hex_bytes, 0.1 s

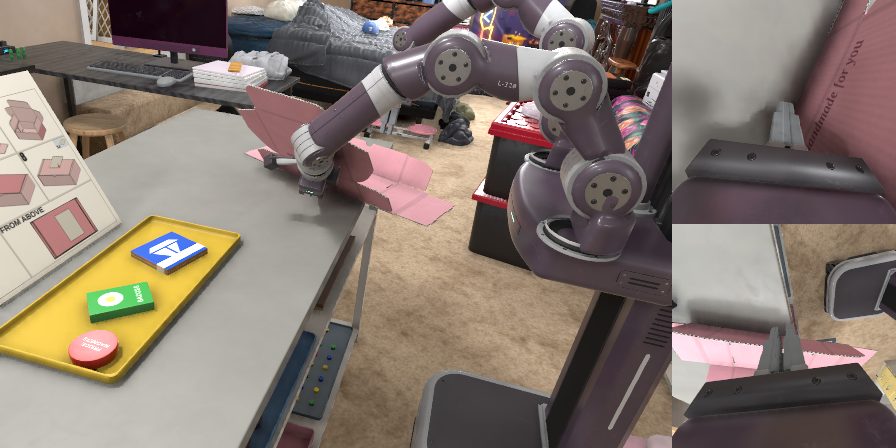R 172 383 1265, -12 98 -14, 95 7 -29, 8. L 4 445 989, 7 69 72, 19 -72 67, 0. Base. Camera 1283, 5 47 88, 100 -10 0

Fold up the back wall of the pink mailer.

7E280680F80F7DD8E6E77800800800800800800FFF800800800
